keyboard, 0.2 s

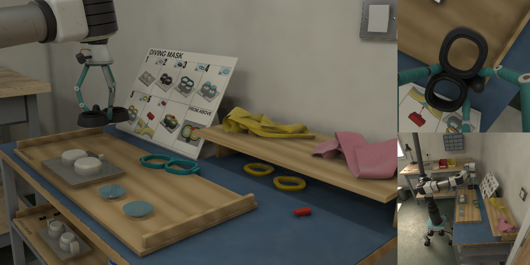R -287 288 1183, 1 100 0, -62 0 78, 68, tips 0 -46 199, 27 18 198, -34 25 199. Base. Camera 380, 0 28 96, 100 -1 0

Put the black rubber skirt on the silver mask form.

> r9 s19 q7 x15
